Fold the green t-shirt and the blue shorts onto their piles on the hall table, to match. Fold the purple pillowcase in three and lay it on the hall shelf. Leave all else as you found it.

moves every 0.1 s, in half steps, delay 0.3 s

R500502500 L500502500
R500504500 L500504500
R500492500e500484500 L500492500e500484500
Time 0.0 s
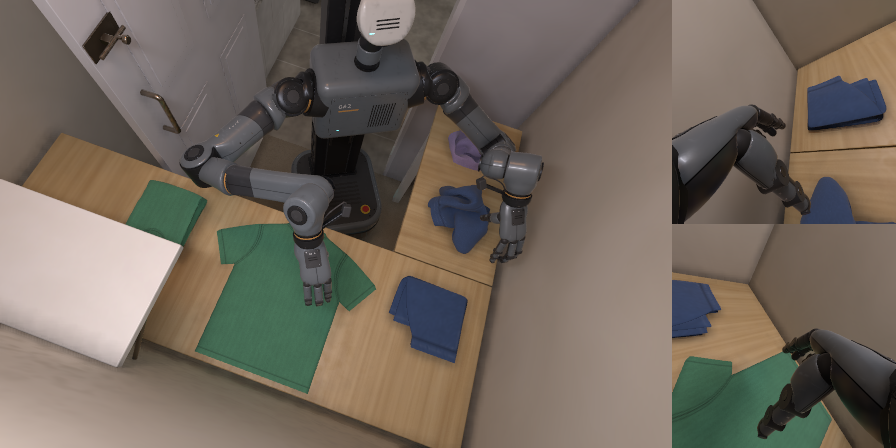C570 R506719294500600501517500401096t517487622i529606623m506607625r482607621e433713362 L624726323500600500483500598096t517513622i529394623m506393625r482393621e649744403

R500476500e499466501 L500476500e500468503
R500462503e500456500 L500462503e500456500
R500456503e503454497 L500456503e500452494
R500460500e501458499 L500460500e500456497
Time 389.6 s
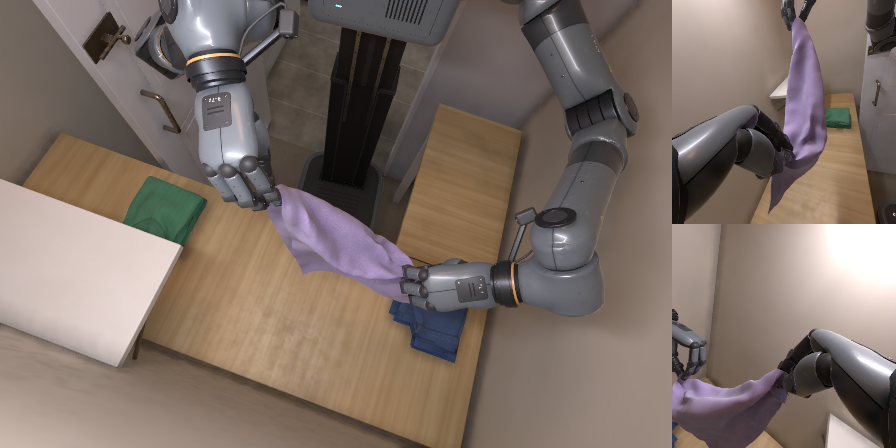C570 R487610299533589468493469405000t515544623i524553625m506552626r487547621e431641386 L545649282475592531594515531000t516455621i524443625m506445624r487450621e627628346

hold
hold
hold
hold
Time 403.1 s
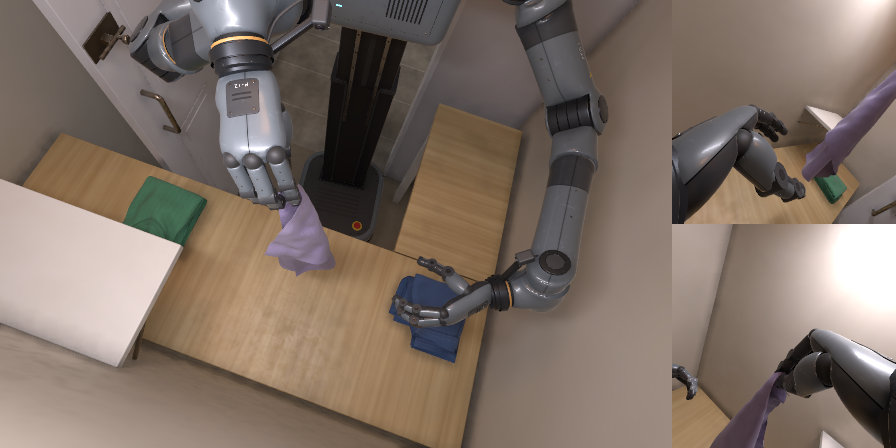C570 R493602296525589462496462408000t515544623i524553625m506552626r487547621e433635379 L549667280424539551556501583075t516499624i528408625m506408625r483408621e630643359

R504508507500480500500 L492494500499508499500t500496500i500502500m500502500
R505508509500480500500 L492494500500510497500t500499500i500501500m500501500r500501500
R505508509500478503500 L490492501499512499500t500501500m500501500
R504508510500476503500 L487492501499510499500t500501500r500501500
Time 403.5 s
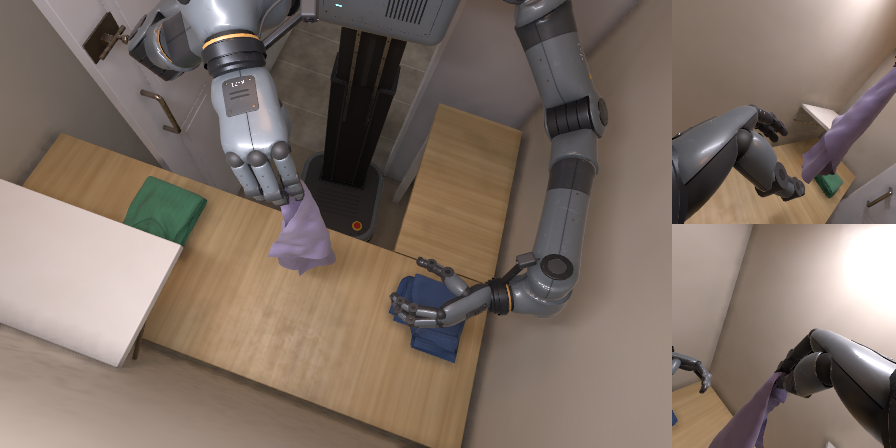C570 R494602298529589466508462408000t515544623i524553625m506552626r487547621e432635380 L548664280427540555561502579071t517497624i528410625m506408624r483409621e628642356

R504506510499474501500 L487490501499510499500r500501500
R505506511499472501500 L489490500499512499500r500502500
R507508513499472501500 L487490501497512497500t500496500i500503500m500501500r500501500
R505508511500472500500 L487492501497512497500t500498500i500501500m500502500r500501500
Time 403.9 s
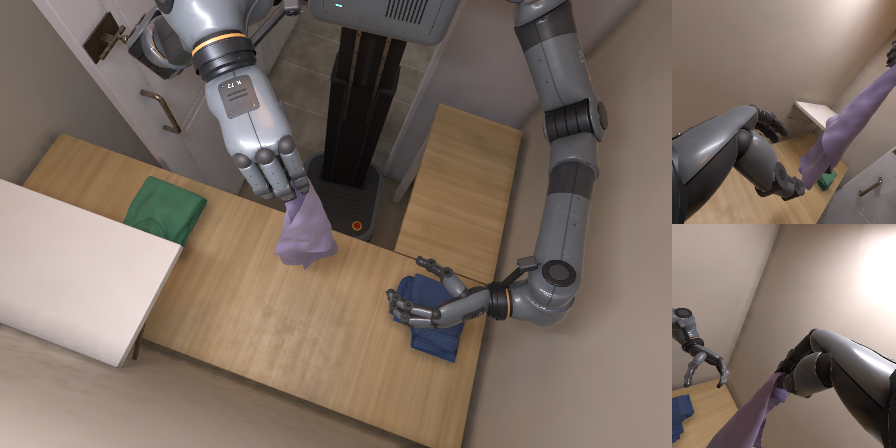C570 R495602300533590471524462411000t515545623i524553625m506553626r487547621e432636381 L546661280432541560567501574070t517496624i527411625m506410624r483409621e625640353

R507508510501470501500 L487492501499512499500t500496500i500502500
R508506512500470503500 L487492501499510499500t500501500i500501500m500500501r500501500
R508508512499470501500 L487492501497510497500t500501500i500500501m500501500
R508506514499468501500 L489494500499510499500t500501500i500499500r500501500
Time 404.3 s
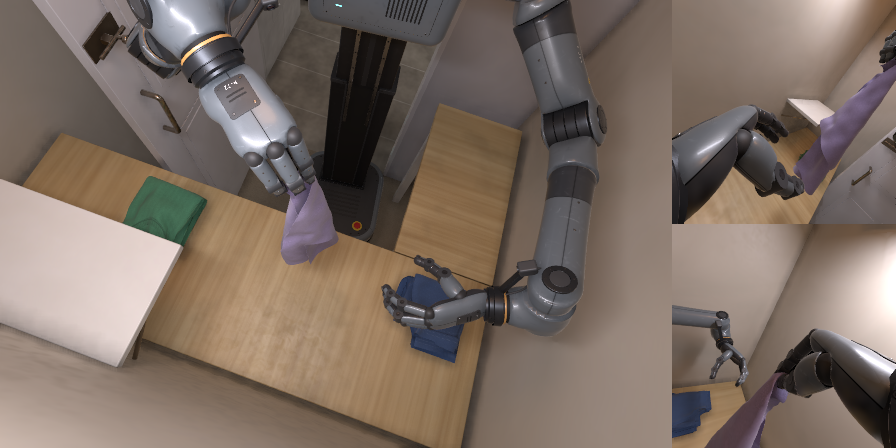C570 R496602302537590478543462418000t514545623i524553625m506553626r487547621e431636382 L543657281439544566573501568066t517494624i527412625m506411624r484411621e622638349

R508506514499468501500 L487494501499510499500i500500499
R507506513499468501500 L486494502497510500500t500499500i500500499r500501500
R507508510499470501500 L486494502497510500500t500496500m500501500
R507508510499470501500 L486496502499508499500t500501500i500501500m500500501r500501500
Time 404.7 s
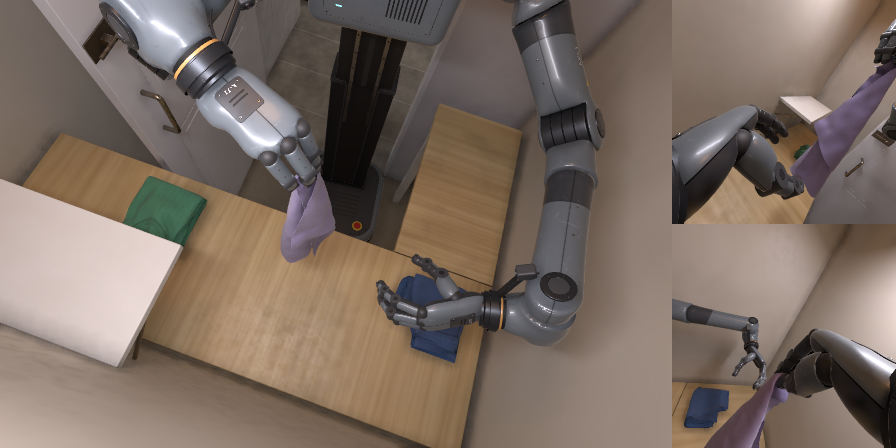C570 R499602306540591487564462433000t514545623i524552625m506553626r487547621e433635379 L540654281445545570579501561065t517494624i527412625m506412624r484412621e617635344

R508506512497470503500 L484496504497508497500t500501500m500501500
R508506512499470501500 L483496505497510497500t500501500
R508508512499472501500 L480494505499510499500
R508508512499474501500 L479496504499510499500r500501500
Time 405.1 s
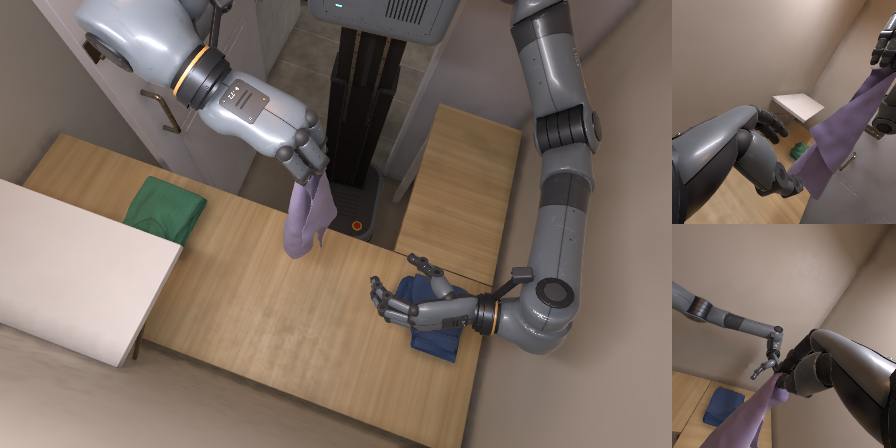C570 R500602308541591495577462448000t514545623i524552625m506553626r487547621e434634377 L537651281450546573583501556063t517493624i527413624m506413625r484412621e614634342

R508508512499474501500 L479496504497512500500t500499500
R507508510497474500500t507524489 L479494506497512500500t500501500i500501500
R507508510499476499500 L477494508497510497500t500499500
R507506510500478500500 L477496508496510498500t500500499
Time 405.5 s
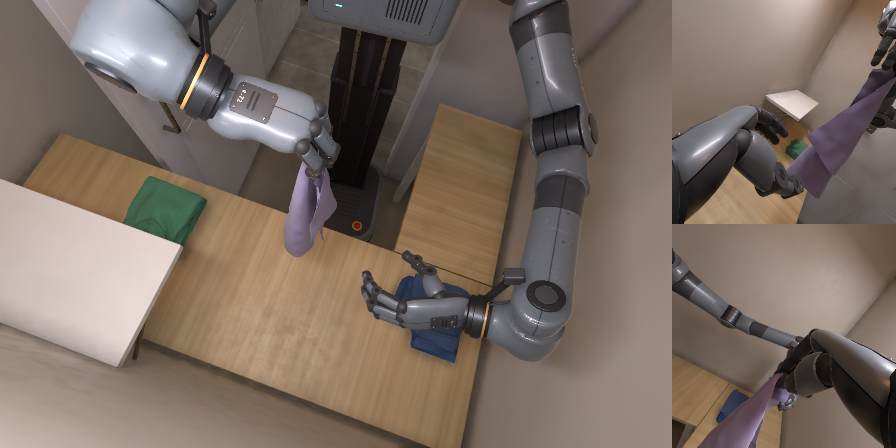C570 R502602311541591502586462467000t513545623i524552625m506554626r487547621e437632374 L533649282456548576587501549064t517494624i527413624m506413624r484413621e610632339

R505506509499480501500 L479496506497510500500t500499500m500501500
R505508509499482501500 L477494505499510499500t500499500
R504508507499484501500 L477496505499510499500
R503508506500486500500 L476498506497510500500t500499500r500501500
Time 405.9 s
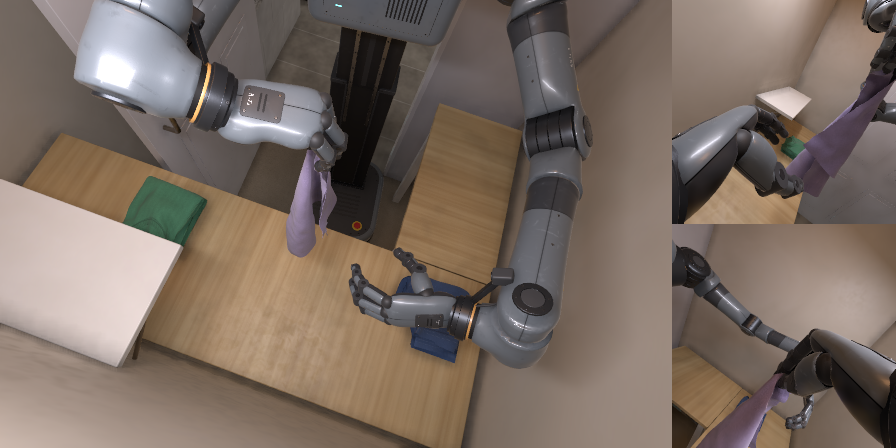C570 R504602313540591509591462485000t513545623i524551625m506554626r487547621e440630370 L528646284464551578591501541063t517493623i527414624m506413624r484414621e604629336

R503508506500488500500 L479498506497508500500
R504508504500492500500 L480500508499508499500
R504508504500494500500 L481500507499508499500
R503508503499496501500 L484500504497506500500
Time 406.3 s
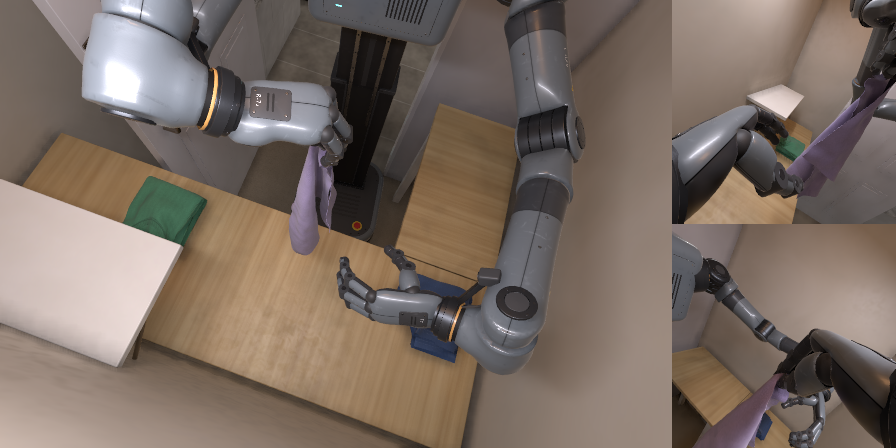C570 R504602315538592513592462496000t513545623i524551625m506554626r487547621e442629368 L524643285470552580594502535062t517492623i527414624m506414624r484414621e599627334

L487502504497504500500
L490504504500504500500i500501500
L494506503
L497506500500502500500
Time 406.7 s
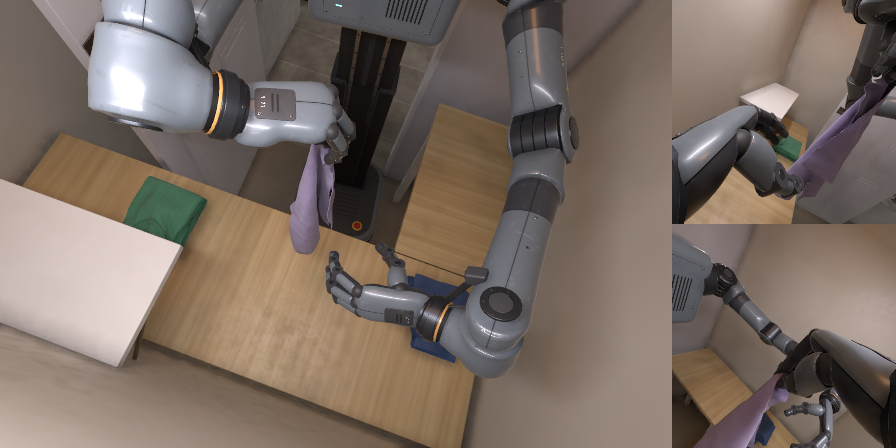C570 R505602316537592514593462501000t513545623i524551625m506554626r487547621e443628367 L520642286475553581596501529061t517492623i527414624m506414624r484414621e595625333

hold
hold
hold
hold
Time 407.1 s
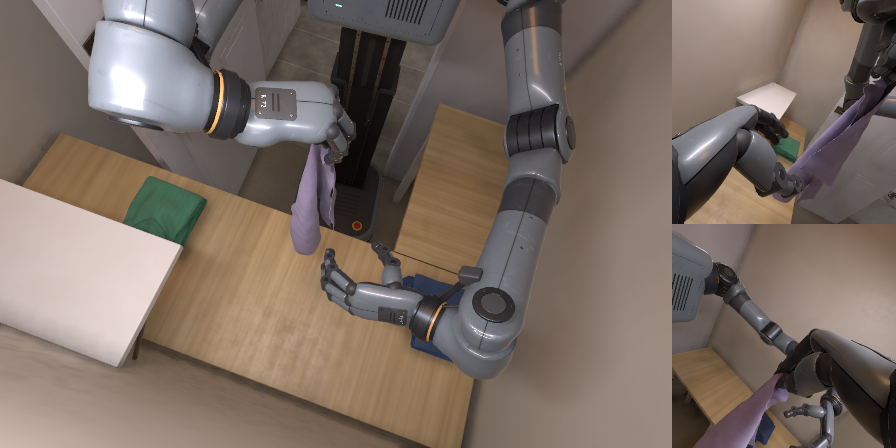C570 R505602316537592514593463501000t513545623i524551625m506554626r487547621e443628367 L518641287477553581596501527061t517492623i527415624m506414624r484414621e593624332

hold
hold
hold
hold
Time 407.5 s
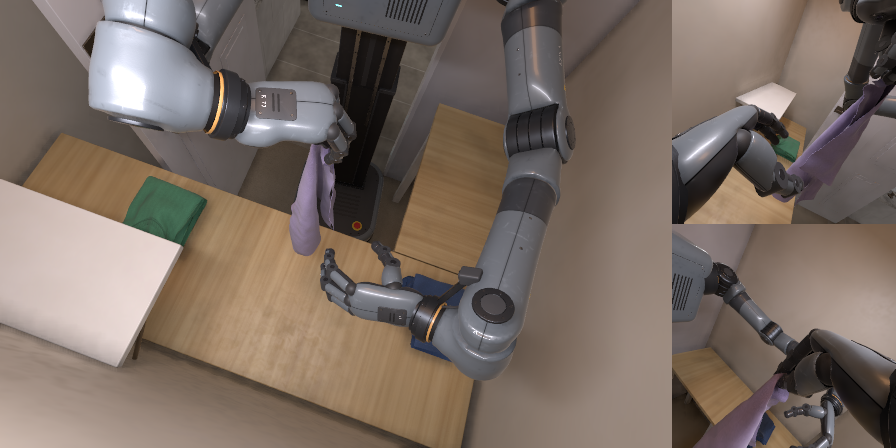C570 R505602316537592514593463501000t513545623i524551625m506554626r487547621e443628367 L518641287477553581596501527061t517492623i527415624m506414624r484414621e593624332

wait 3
L497510506t500499500m500501500r500501500
L495512510i500501500m500500501e508502500
L492518518501502501500m500501500r500501500
L491522525503504500500t500498500i500502500m500502500r500502500
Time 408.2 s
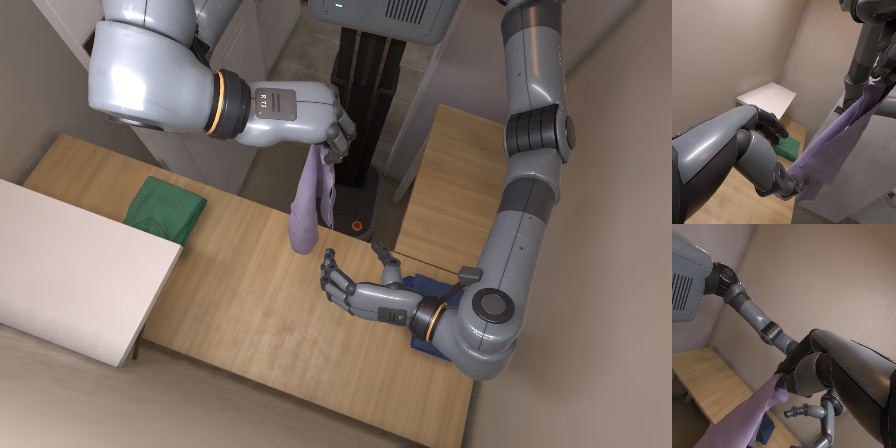C570 R505602316537592514593463501000t513545623i524551625m506554626r487547621e443628367 L518641286477553581596501527061t517492623i527415624m506414624r484414621e593624332

L486526529503506500500t500495500i500503500
L483528532504506502500t500498500m500502500r500502500
L486532535504504502500t500497500i500503500
L486532535504506502500t500493499i500505500m500503499r500502500
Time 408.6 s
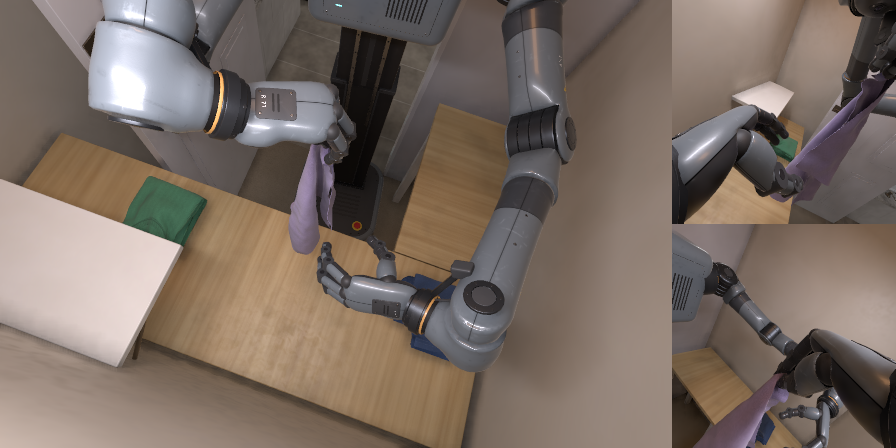C570 R505602316537592514593463501000t513545623i524551625m506554626r487547621e443628367 L517643290478552582597501525059t517491623i527416624m506415625r484416621e595626333

L488532534506506500500t500499500i500501500m500501500
L486530532506506500500t500496500i500503500m500502500r500502500
L486526529504504502500t500502500i500499500
L489522527504504502500
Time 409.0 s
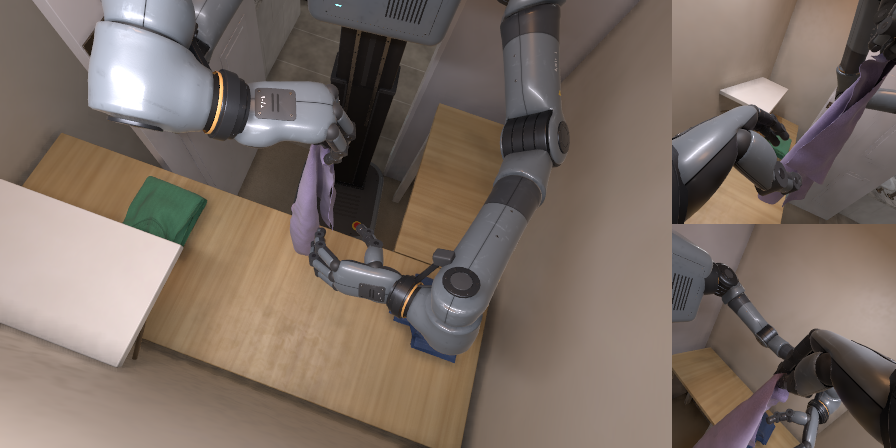C570 R505602316537592514593463501000t513545623i524551625m506554626r487547621e443628367 L514648298481550585598501521051t517486623i527420624m506418624r484418621e595631335

L494520520t500502500
L497514511
L498510504
L500510503
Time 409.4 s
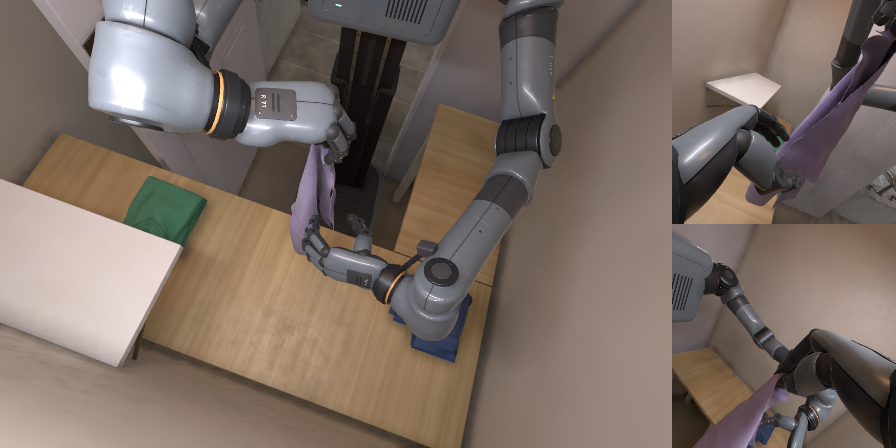C570 R505602316537592514593463501000t513545623i524551625m506554626r487547621e443628367 L511652304484547587598501518049t517485623i526421624m506419624r484419621e595635337

hold
L500508500
Lt500497500i500502500m500503500r500503500
Lt500495500i500505500m500505500r500505500
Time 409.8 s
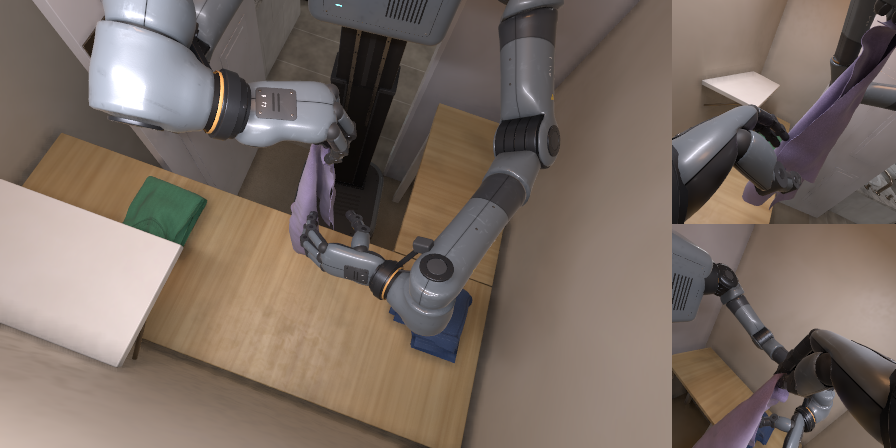C570 R505602316537592514593463501000t513545623i524551625m506554626r487547621e443628367 L510653306484546587598501517050t517486623i527420624m506420624r484419621e596636338

L501508501t500499500i500500501m500500501
Lt500493500i500503500m500501500
L501508501t500499500i500502500m500502500r500501500
Lt500495499i500504499m500503499
Lt501488498i499508499m500506499
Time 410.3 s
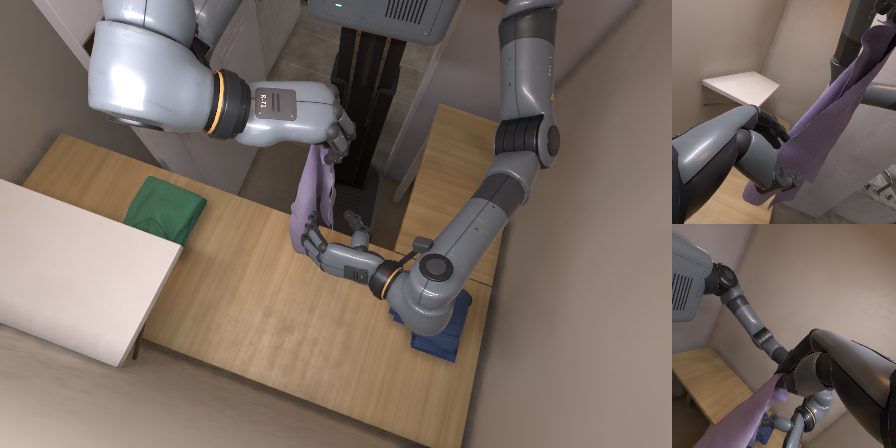C570 R505602316537592514593463501000t513545623i524551625m506554626r487547621e443628367 L510653306484546587599501517044t517483623i526423625m506423625r485424621e596636338

Lt500499500i500502500m500503500r500503500
L499508501t500500501i500502501m500504500r500505500
L500508503t500499500i500501500m500501500
L500508503t500501500i500501500m500501500r500502500
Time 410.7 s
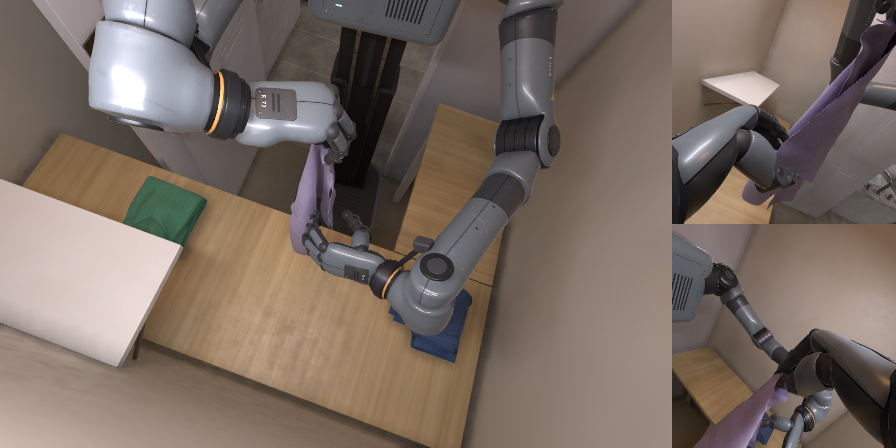C570 R505602316537592514593463501000t513545623i524551625m506554626r487547621e443628367 L511653306484546587598501517033t517477622i526428624m506426624r485424621e596636338

Lt500496500i500503500m500501500r500501500
Lt500490498i500506499m500503499r500505500
Lt499498500i500503500m500504500
Lt499500501i500503500m500504500r500504500
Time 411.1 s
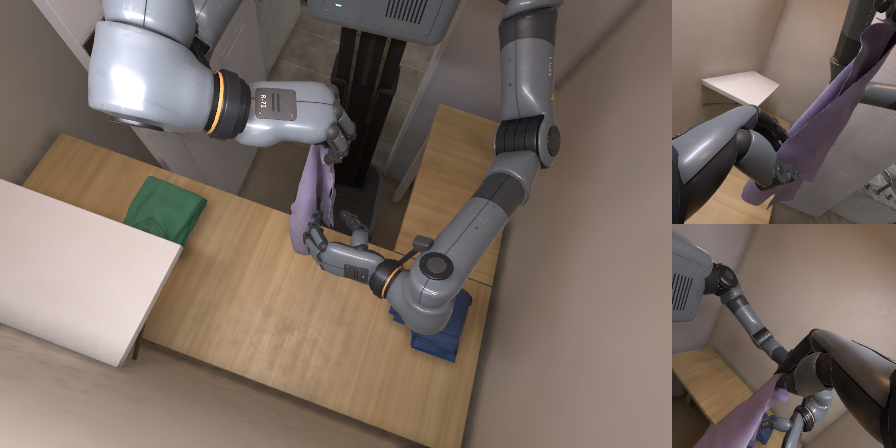C570 R505602316537592514593463501000t513545623i524551625m506554626r487547621e443628367 L510654306484546587598501517029t517475623i526430624m506429624r485429621e596636338

Li500501501m500503501
Lt501497500i500502500m500501500
Lt502486496i499508498m500503499
Lt500498500i500501500m500501500r500503500
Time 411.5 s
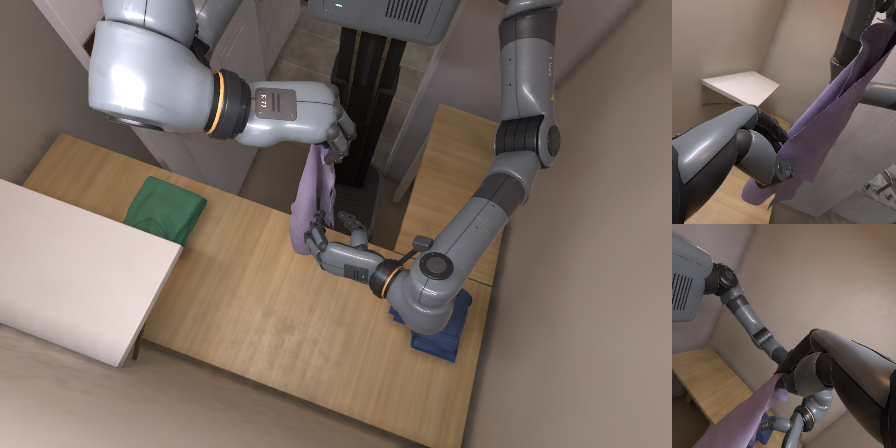C570 R505602316537592514593463501000t513545623i524551625m506554626r487547621e443628367 L510654306484546587598501517021t517472623i525434624m506433624r486434621e596636338

L500510503t500494498i500504499m500503499r500505500
Lt499503502i500501501m500503501
Lm500504501
Lt500504502i500498501m500501501r500501500
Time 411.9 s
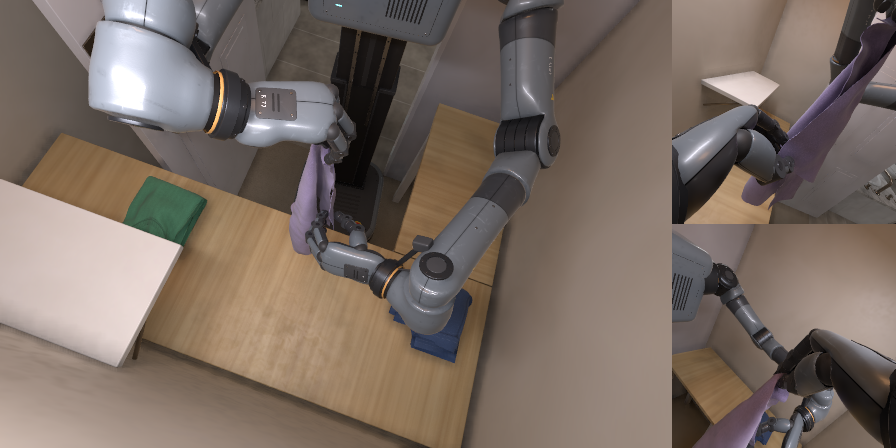C570 R505602316537592514593463501000t513545623i524551625m506554626r487547621e443628367 L510654306484546587598501517011t517465622i525439624m506435624r486436621e596636338

Lt501492498i500505499m500502499
Lt500499500i500502500m500503500r500502500
Lt500497500i500504500m500505500r500505500
L501508501i500503500r500505500
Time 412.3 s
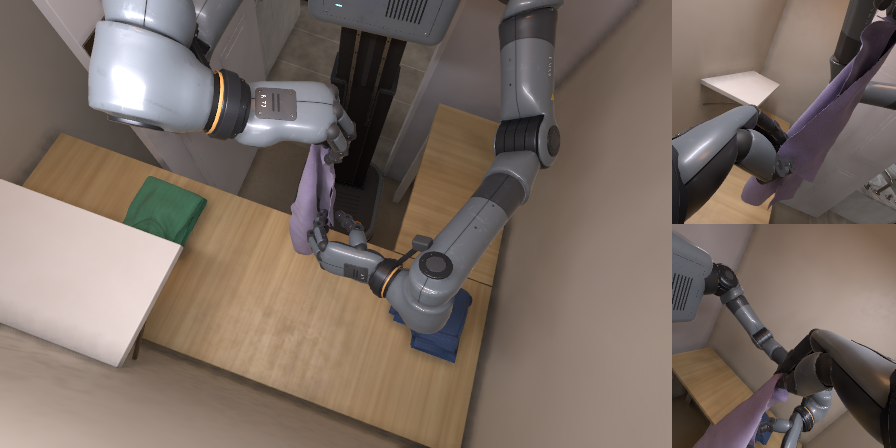C570 R505602316537592514593463501000t513545623i524551625m506554626r487547621e443628367 L510654307484546587598501517011t517467623i525439625m506439625r486439621e596637338

Lt500497501i500504500m500505500r500505500
Lt500497500i500504500m500505500r500505500
Lt500496500i500504500m500505500r500505500
Lt500495500i500505500m500505500r501506500
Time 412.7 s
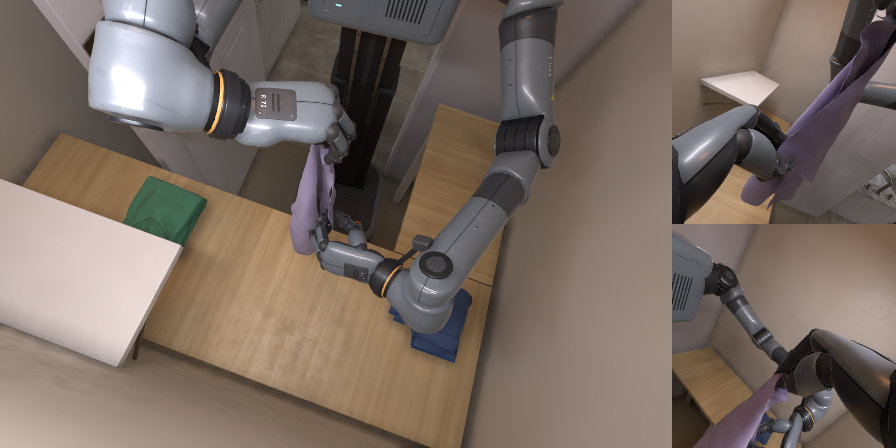C570 R505602316537592514593463501000t513545623i524551625m506554626r487547621e443628367 L511654307484546587599501517002t517463623i524444624m506443625r487444621e596637338

Li499506500m500505500
Lt500493499
Lt501489497i499507498m500504498
Lt502479492i499512495m500507496
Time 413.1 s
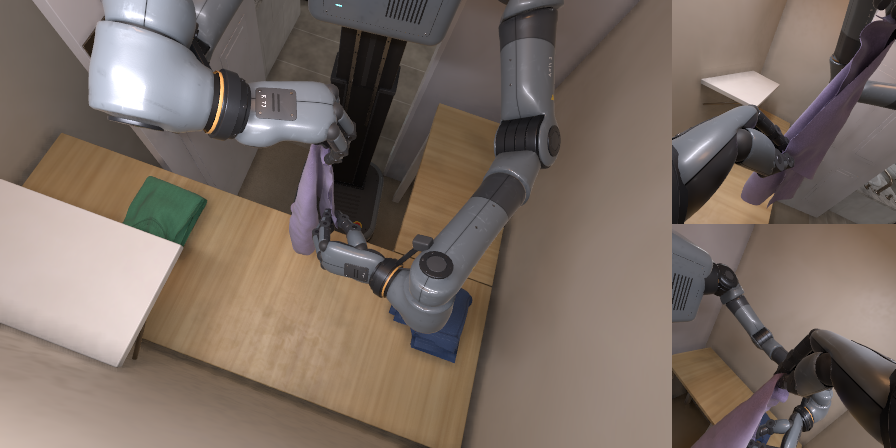C570 R505602316537592514593463501000t513545623i524551625m506554626r487547621e443628367 L511654307484546587598501517000t517462625i524447626m506449625r487451621e597637338

Lt504470487i499518493m500509495
Lt504469486i499518492m500510494
Lt504471487
Lm500510495
